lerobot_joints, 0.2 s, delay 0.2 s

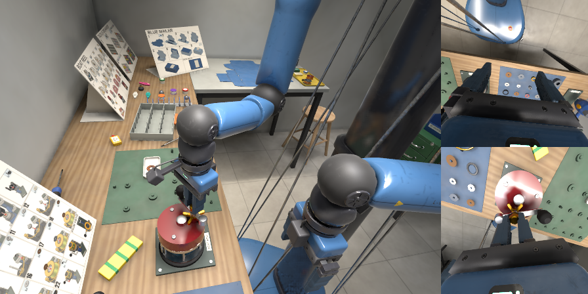R joints -43 3 105 0 -108 -168, 351 33 183, 0 0 -100, 51 -86 0, 19. L joints -10 -47 141 0 -94 10, 160 203 192, 0 0 -100, 0 100 0, 94. Torso joints 845. Base. Camera 407 399 645, -22 -76 -61, -97 21 9
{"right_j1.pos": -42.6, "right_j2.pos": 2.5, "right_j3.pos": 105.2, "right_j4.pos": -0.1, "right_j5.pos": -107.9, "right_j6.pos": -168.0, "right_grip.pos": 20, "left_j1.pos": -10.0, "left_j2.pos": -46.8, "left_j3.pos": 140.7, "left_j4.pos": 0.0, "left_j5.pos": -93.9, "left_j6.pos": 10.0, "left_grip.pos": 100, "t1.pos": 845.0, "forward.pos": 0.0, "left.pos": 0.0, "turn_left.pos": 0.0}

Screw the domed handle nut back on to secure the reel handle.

{"right_j1.pos": -42.7, "right_j2.pos": 2.6, "right_j3.pos": 104.6, "right_j4.pos": -0.1, "right_j5.pos": -107.3, "right_j6.pos": -168.1, "right_grip.pos": 0, "left_j1.pos": -9.7, "left_j2.pos": -46.8, "left_j3.pos": 140.7, "left_j4.pos": 0.0, "left_j5.pos": -94.0, "left_j6.pos": 9.7, "left_grip.pos": 100, "t1.pos": 845.0, "forward.pos": -0.1, "left.pos": -0.1, "turn_left.pos": 0.0}
